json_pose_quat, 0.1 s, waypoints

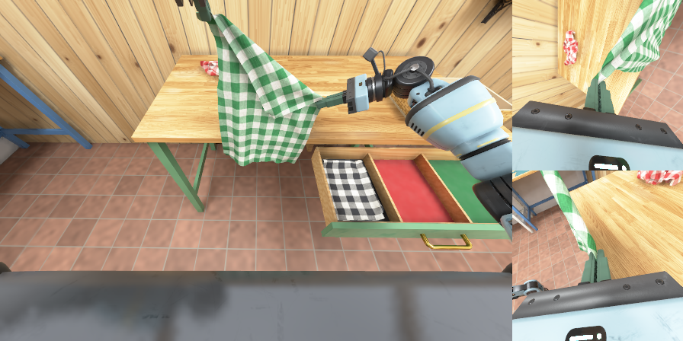R 674 -200 935, 28 82 -50, 95 -32 0, 2. L 666 105 1150, 62 1 -79, -79 0 -62, 2. Base. Head 0 55. Camera 200 0 1247, 58 0 -82, 0 -100 0
{"right": {"position": [0.674, -0.200, 0.935], "rotation": [0.291, -0.703, -0.506, -0.406], "gripper": 0.002}, "left": {"position": [0.666, 0.105, 1.150], "rotation": [0.233, -0.668, 0.669, -0.227], "gripper": 0.002}, "base": [0.000, 0.000, 0.000], "head": [0.001, 0.960]}

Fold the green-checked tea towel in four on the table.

{"right": {"position": [0.676, -0.200, 0.933], "rotation": [0.291, -0.703, -0.508, -0.404]}, "left": {"position": [0.670, 0.105, 1.147], "rotation": [0.226, -0.671, 0.671, -0.221], "gripper": 0.000}, "base": [0.049, 0.000, 0.001], "head": [-0.003, 0.959]}
